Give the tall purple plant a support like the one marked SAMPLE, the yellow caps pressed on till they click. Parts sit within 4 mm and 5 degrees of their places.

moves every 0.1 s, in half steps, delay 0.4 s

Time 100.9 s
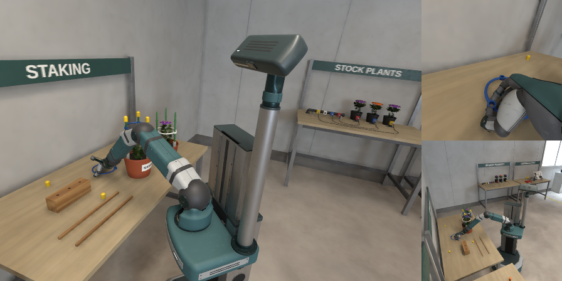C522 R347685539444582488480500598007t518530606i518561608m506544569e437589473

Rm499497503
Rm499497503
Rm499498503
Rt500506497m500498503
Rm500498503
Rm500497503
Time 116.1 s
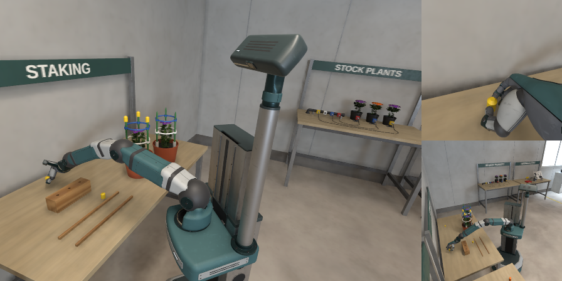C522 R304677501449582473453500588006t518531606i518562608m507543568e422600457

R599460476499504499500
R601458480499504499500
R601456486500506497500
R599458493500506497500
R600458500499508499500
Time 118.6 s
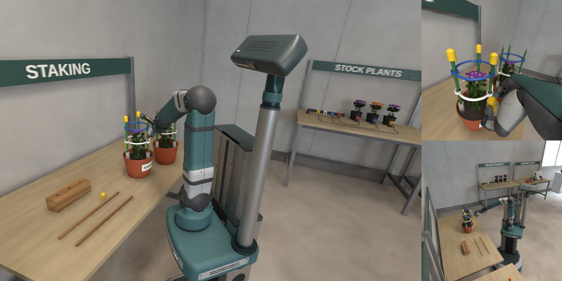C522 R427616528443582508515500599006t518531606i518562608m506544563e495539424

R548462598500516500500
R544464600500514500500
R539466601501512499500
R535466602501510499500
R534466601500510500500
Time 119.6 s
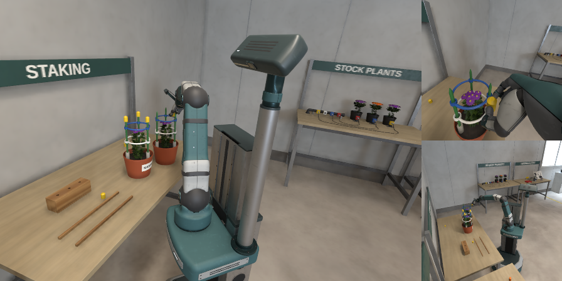C522 R451597575448582523541501591006t518531606i518562608m506544563e489545452

hold
hold
Ri502489494m500501500
hold
hold
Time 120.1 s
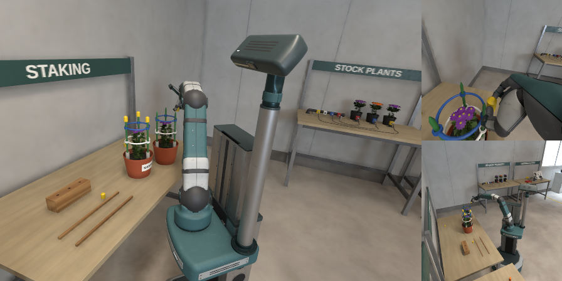C522 R455593588449582525545500590006t518531606i518562608m506544563e489549461

R490504513
R481508524503498500500
R481516524
R488520514
R496522507501500501500
R497522503
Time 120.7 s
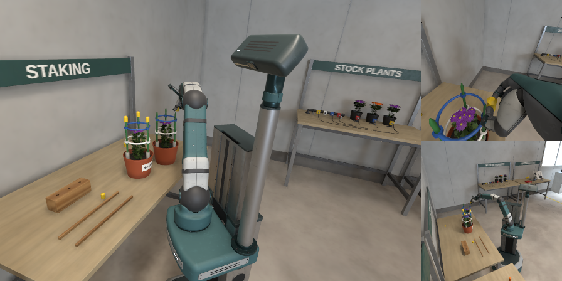C522 R454593590448582526544500590007t518531606i518562608m506545563e488549462

R500520500
R500516500
R500510500
hold
hold
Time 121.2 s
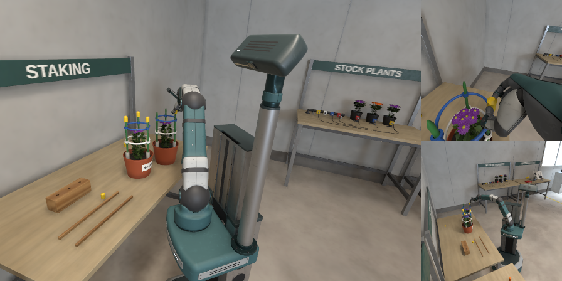C522 R452598593448581526544499590007t518531606i518562608m506545563e487552466

R500500500t500504498i501494497
R503494497t499500500i500499500
R517472492500502500500t500498501i500502500
R527448482500504500500t500495500i499504500
R507440476500500500500t500494499i499508499m500499503
R472448477497494500500t499494501m500499507
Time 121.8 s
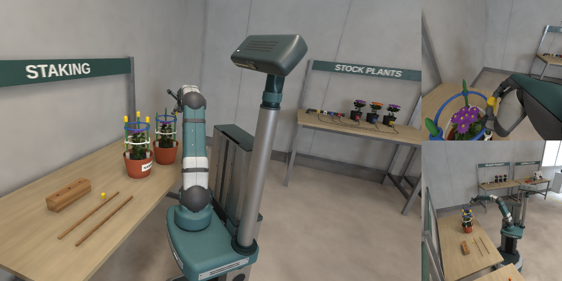C522 R452600593448581526544499590007t518531606i518562608m506545563e487552466

R438464482497490500500t500497500m500498507
R418476485499486499500i500501500m500500506
R407482484499484499500m500500504
R407484484497484500500m500500503
R422488486497488500500
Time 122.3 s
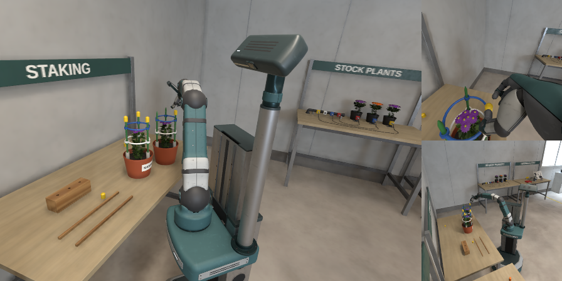C522 R451587588448581525543499590018t517524607i517570607m506544568e488549461

R445490489500490500500m500500501
R469496494
hold
hold
hold
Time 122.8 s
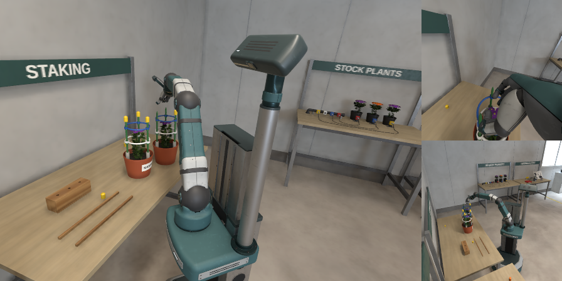C522 R431583584446582517531501595018t517524606i517571607m506543573e482551464

R499496499
R500490500e500490500
R500480500e500480500
R500470500e500470500
R500462500e500464500
R500454500e500460500
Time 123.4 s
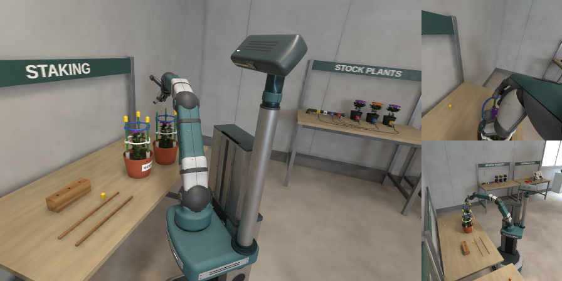C522 R427582584445582517529500596018t517524606i517571607m506543574e481552464

R500450500e499460501
R500452500e500460500
R500458500e500460500
R500460500e500460500
R500460500e500460500
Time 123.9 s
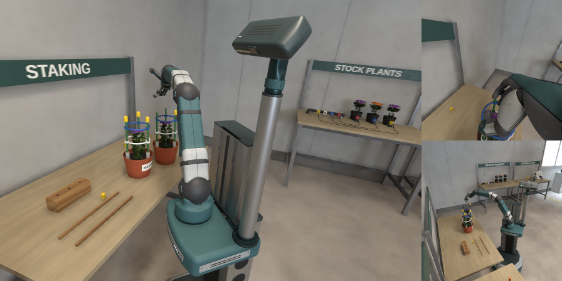C522 R427574584445582517529500596018t517524606i517571607m506543574e481544464

R500462500e500460500
R500464500e500460500
R500460500e500460500
R500458500e500460500
R500458500e500460500
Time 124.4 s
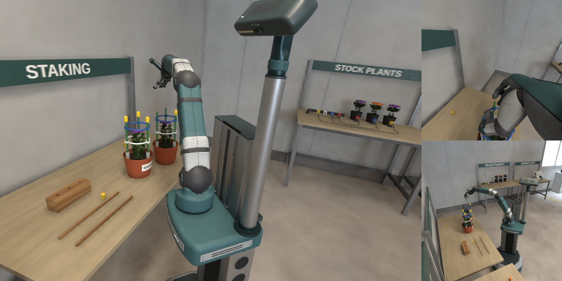C522 R427562584445582517529500596018t517524606i517571607m506543574e480533464

R500460500e500458500
R500460500e500458500
R500458500e500458500
R500458500e500458500
R500458500e500458500
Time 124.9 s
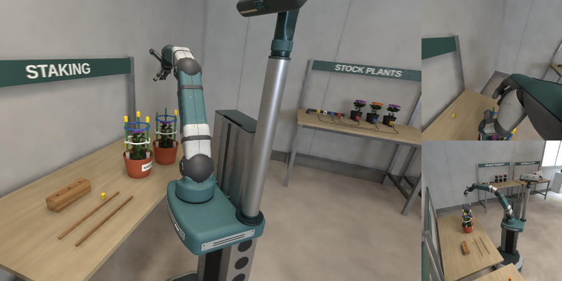C522 R427551584445582517529500596018t517524606i517571607m506543574e480522464

R500460500e500458500
R500458500e500458500
R500458500e500456500
R501458499e501456499
R501462499e501458499
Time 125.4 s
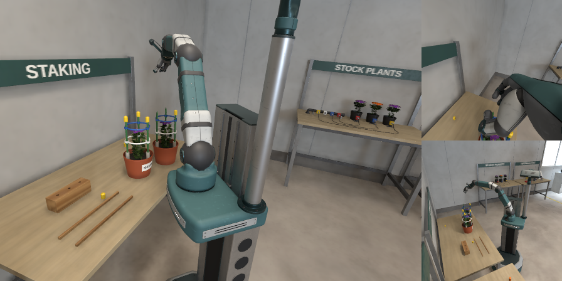C522 R427539584445582517529500596018t517524606i517571607m506543574e480510464

R500468500e501458499
R500478500e500468500
R499490499e500484500
hold
R500498500
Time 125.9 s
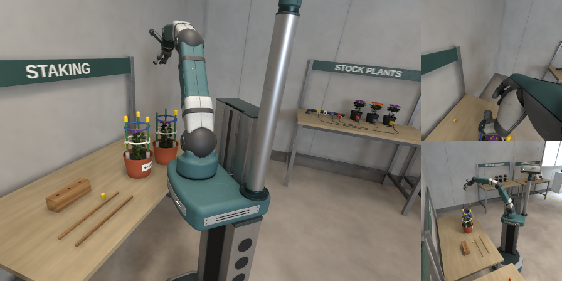C522 R427529584445582517529500596018t517524606i517571607m506543574e481499464

hold
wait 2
B499500498
B498500493
B497500486
B496500478
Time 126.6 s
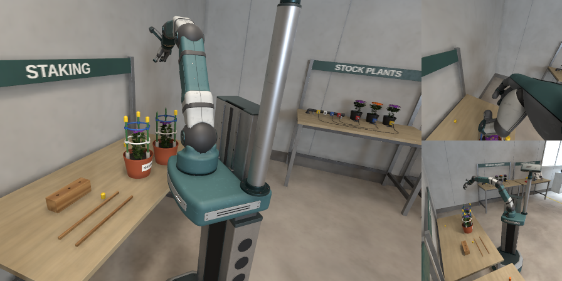C522 R427526584445582517529500596018t517524606i517571607m506543574e481495464

B495500471
B494500464
R503498500 B492500458
B491500452
B490501445
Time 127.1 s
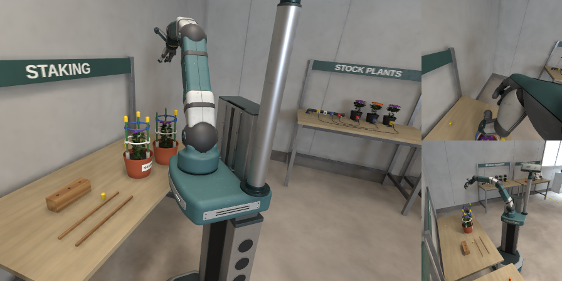C522 R435526588446582519533500594018t517524606i517571607m506543574e483495465

R501500501 B489501440
B488501435
B487501429
B486501425
B485501421
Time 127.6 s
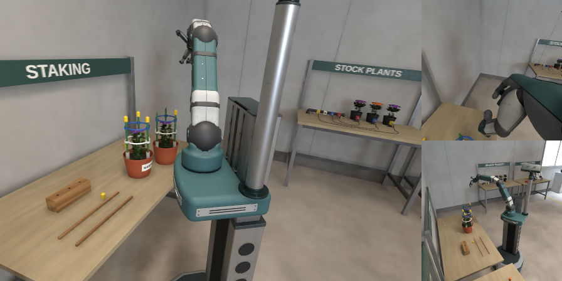C522 R462526598449582526546500589018t517524606i517571607m506543574e493495470

B484501417
R501500499 B484501414
B484502411
R501498499 B483502409
B483502409
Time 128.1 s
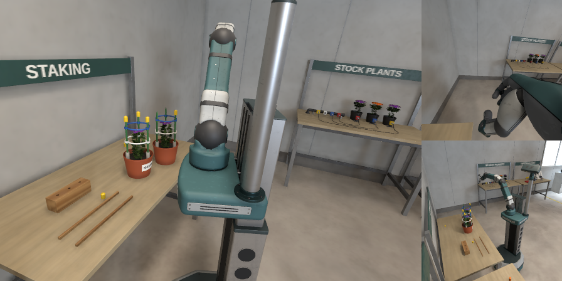C522 R517526607459582539569500573018t517524606i517571607m506543574e510495476

B483502408
B483502409
B483502410
B483502411
B483502412
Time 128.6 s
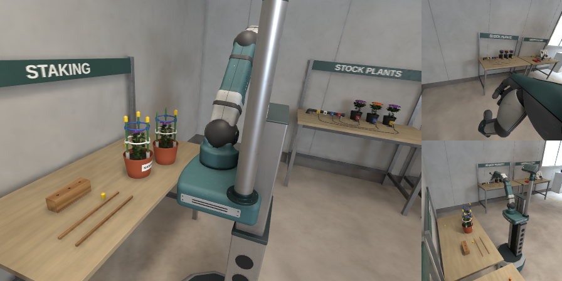C522 R581526598473582550588500548018t517524606i517571607m506543574e532495476

B484502415
B485502418
B485502421
B485502425
B486501430
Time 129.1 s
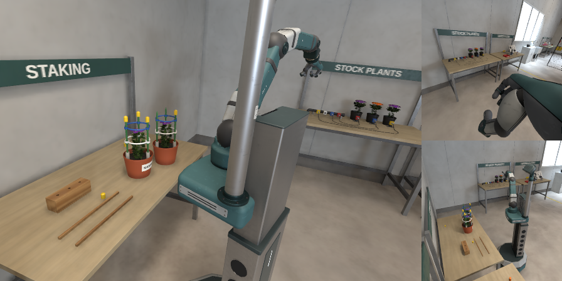C522 R639526569490582556598500517018t517524606i517571607m506543574e555495468

B487501435
R499500501 B489501439
B490501444
B490501451
R497500500 B491501457
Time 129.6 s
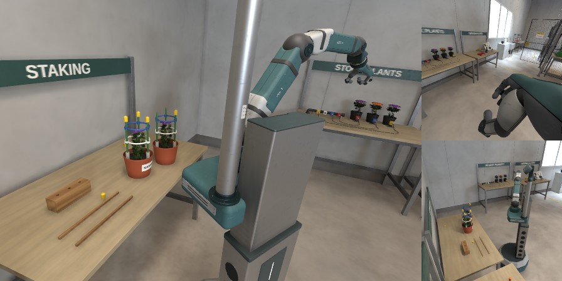C522 R680526531506582557599500490018t517524606i517571607m506543574e571495456

B493501463
R499498501 B494501469
B495501475
R500500500 B496501482
B498501488
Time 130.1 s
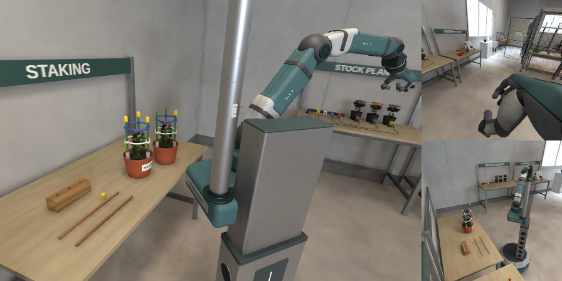C522 R700526501516582555596500472018t517524606i517571607m506543574e581495445

R499500501
B503501498
B509501499
B517501497
B526501495
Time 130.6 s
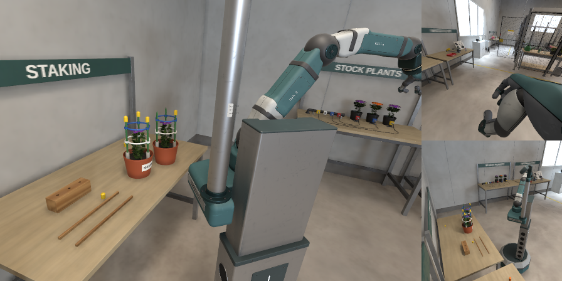C522 R708526485520582553593500464018t517524606i517571607m506543574e584495440

R499500504 B534500492
B541500490
B547500490
B553500490
B558500488
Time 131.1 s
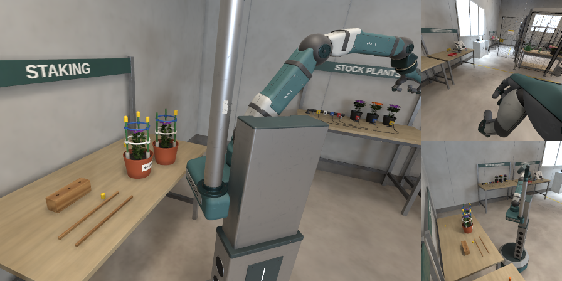C522 R705526492520582553593500464018t517524606i517571607m506543574e582495446

B562499488
B566499487
B569499488
B571499488
B572499488
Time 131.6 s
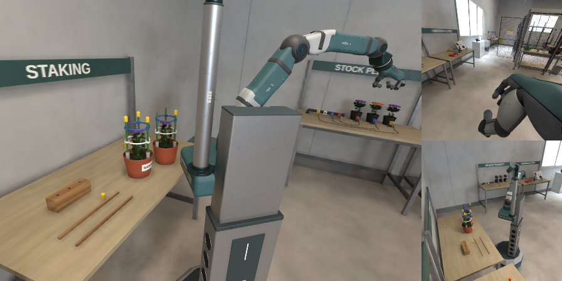C522 R697526514522582553592500461018t517524606i517571607m506543574e574495470

B572499489
B571499489
B569499489
B566499490
B562499491
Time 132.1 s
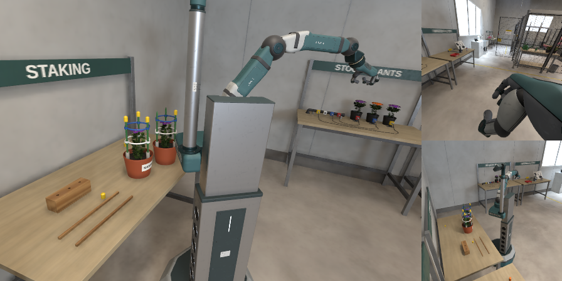C522 R690526540524582552590500457018t517524606i517571607m506543574e563495504

B557499492
B552499493
B547499494
B540499495
B533499496
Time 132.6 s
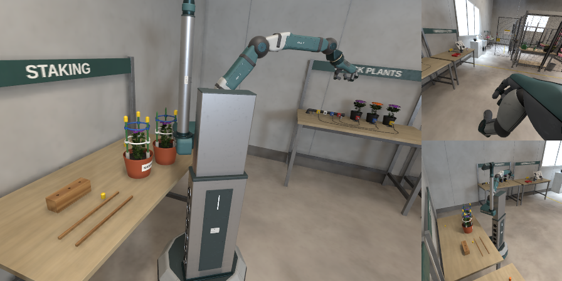C522 R681526571527582551588500453018t517524606i517571607m506543574e555495537

B525499498
B517500499
B509500501
hold
hold
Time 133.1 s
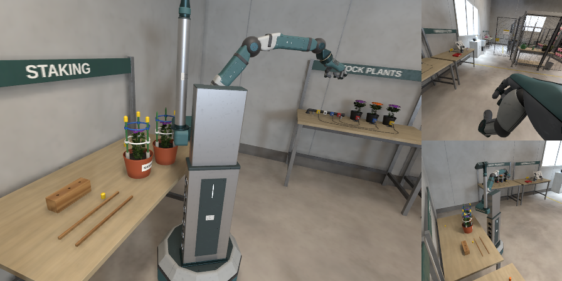C522 R678526588528582550587500451018t517524606i517571607m506543574e550495559

hold
hold
hold
hold
R473514521497492500500
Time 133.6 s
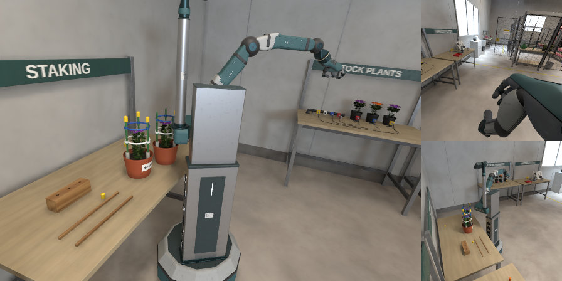C522 R677526591528582550587500451018t517524606i517571607m506543574e549495564

R444528543493486498500
R424534557490480498500
R418536559489478500500
R420540561489476500500
R421540562490476498500
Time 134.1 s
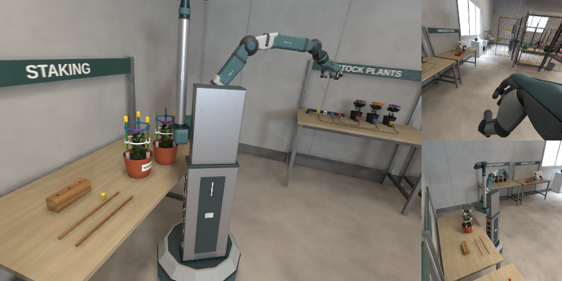C522 R673528594526583550589499454018t517524606i517571607m506543574e547494564

R417538564490476498500
R417538564490476498500
R420538564490474498500
R420540567489474500500
R417540567490472498500
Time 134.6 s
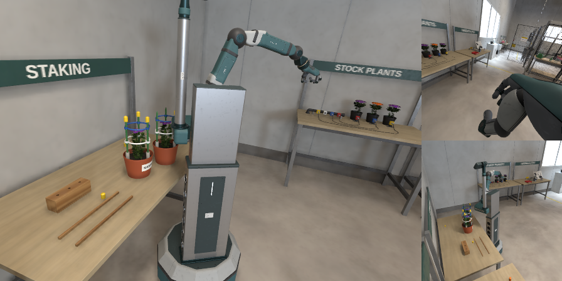C522 R654537608519587546596494472018t517524606i517571607m506543574e531487565

R415538565490472498500
R414536561490472498500
R411536561492472497500
R409534558492470497500
R406532555490470496500
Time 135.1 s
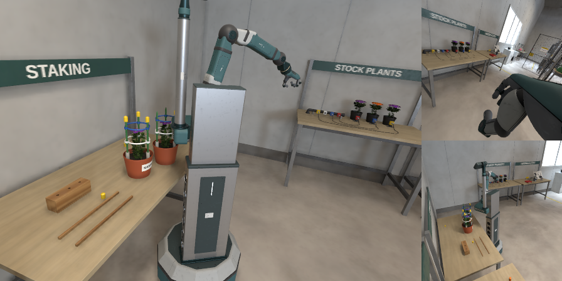C522 R629549625510591540599490499018t517524606i517571607m506543574e519484564

R404530551490470496500
R400530546490468496500
R396526542492468494500
R396524539493468496500
R393522536493468496500
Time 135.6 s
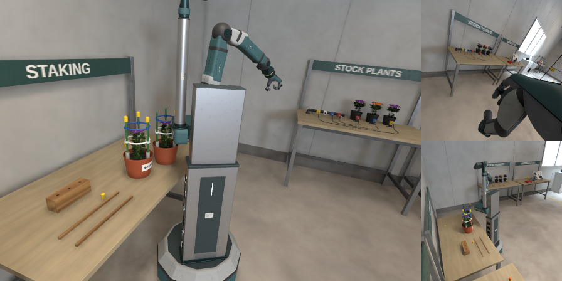C522 R605559639504594534595487527018t517524606i517571607m506543574e511482562

R392520532492466494500
R391518528492464494500
R388516525493464493500
R388516522494464494500
R389516521494464494500
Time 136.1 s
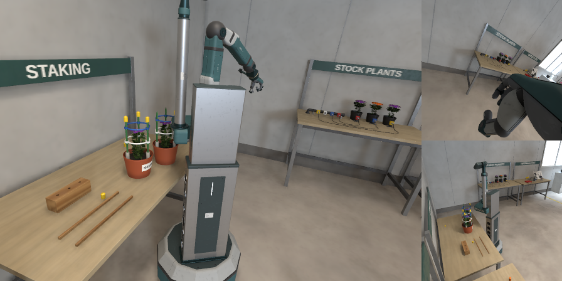C522 R579566648500596526582485555018t517524606i517571607m506543574e504482557

R392514521494464494500
R394514522494464494500
R395514521494464494500
R396514520496464493500
R396512520497462494500
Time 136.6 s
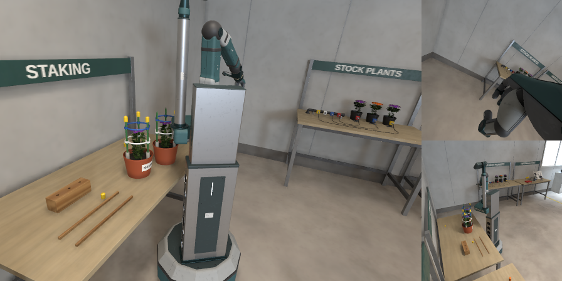C522 R551571652500598520558483579018t517524606i517571607m506543574e499483549

R398512518497464494500
R398514518497464494500
R398514518499462493500
R398514518499462493500
R404512515500466494500
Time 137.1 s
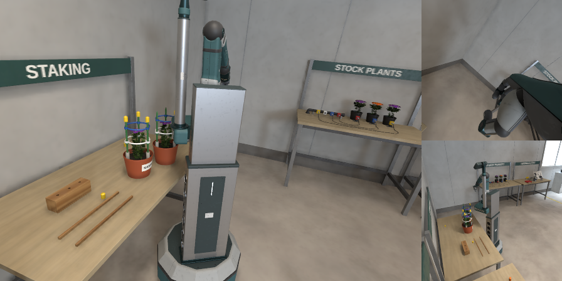C522 R525574656501599516527484595018t517524606i517571607m506543574e501483545

R435506510500478497500
hold
R490500501
hold
hold
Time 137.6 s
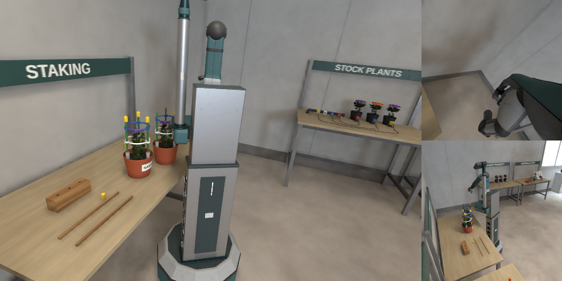C522 R501578660504599516495485599018t517524606i517571607m506543574e504483549

hold
R499500501
hold
hold
hold
R459504506500484497500
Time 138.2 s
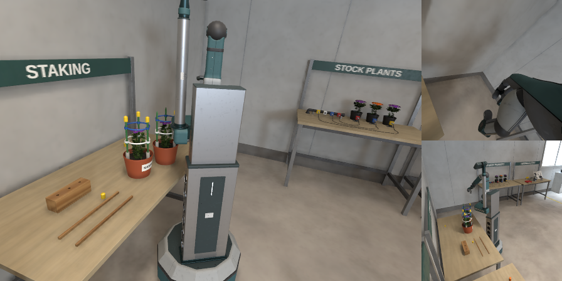C522 R499578660503599516493485599018t517524606i517571607m506543574e504482550

R419510511499470493500
R401514515500464492500
R395516515502464490500
R392518512502462490500
R388520511502464493500
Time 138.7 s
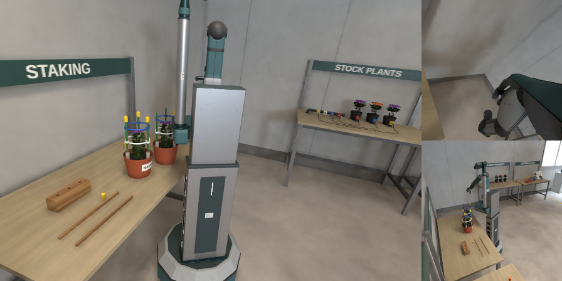C522 R493579661504599516485485598018t517524606i517571607m506543574e505482551

R385524508502464493500
R384530504503464492500
R388536500504466493500
R390542495504468493500
R394548491503470494500
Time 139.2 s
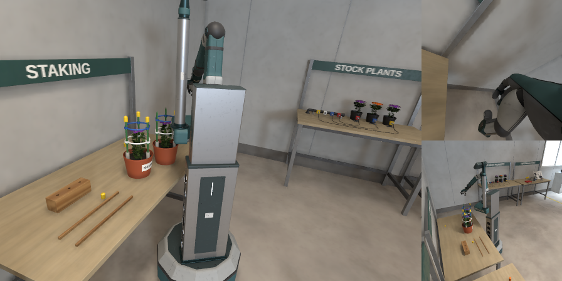C522 R467584665508598518453488587018t517524606i517571607m506543574e503482564

R396552487503470494500
R400556483504472496500
R404562479504472496500
R410566476504474496500
R413570473504476496500
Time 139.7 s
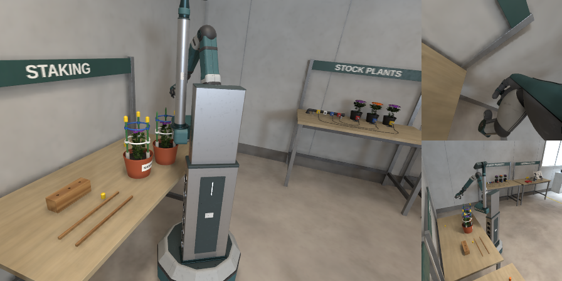C522 R439595665509597523428490569018t517524606i517571607m506543574e492486579

R416572470504476496500
R418574470504476496500
R420576469504478496500
R420576469503478497500
R420574469504480499500
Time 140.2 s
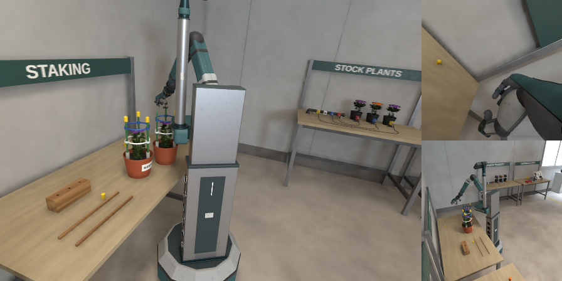C522 R416612660508595529414493550018t517524606i517571607m506543574e477494591

R421574468504480499500
R421574468506478497500
R420576469506480497500
R421576470504480499500
R423574469504480496500
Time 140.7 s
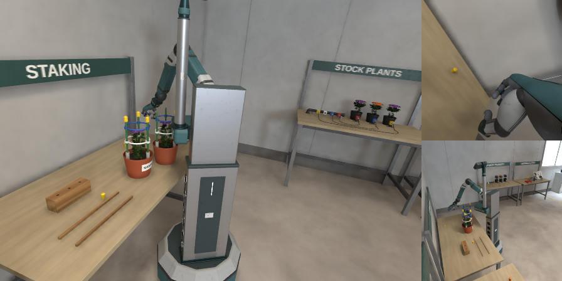C522 R397630654506594533406495533018t517524606i517571607m506543574e459507598

R421574468506480497500
R421574468504482499500
R423576469504482499500
R425572472504484499500
R437560475504486499500
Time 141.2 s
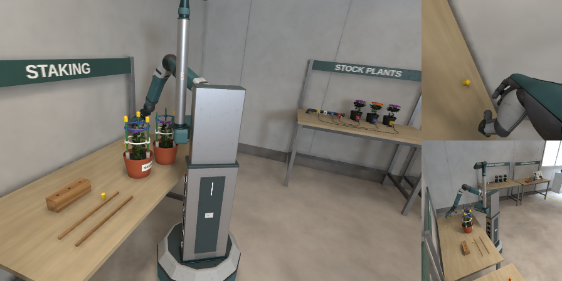C522 R375652646503592538401498513018t517524606i517571607m506543574e443526600

R454544481503490500500
R473524487501494501500
hold
hold
hold
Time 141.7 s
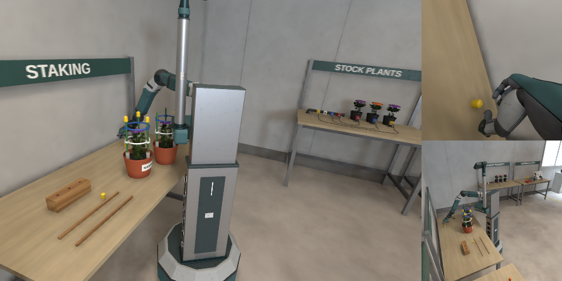C522 R358669640500591541400500500018t517524606i517571607m506543574e431548597

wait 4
R503500500
hold
hold
R500498500
hold
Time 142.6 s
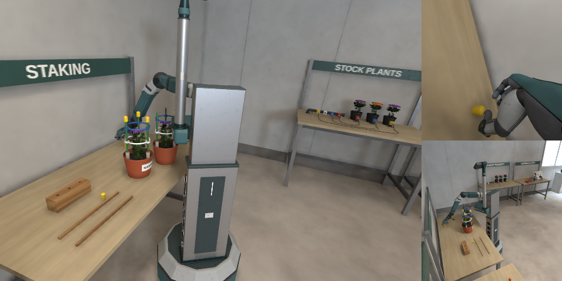C522 R354672638499591542400500497018t517524606i517571607m506543574e430552596

R500510506500500500500
R498532516500502500500
R498544521
R500540520500502500500
R501530516
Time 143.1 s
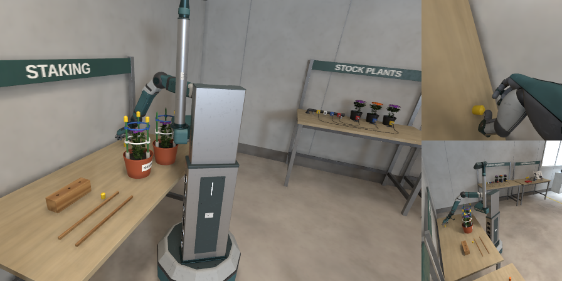C522 R354672638499591542400500497018t517524606i517571607m506543574e430551596

R501524513501502501500
R500518508
hold
hold
Rt500505500i500495500
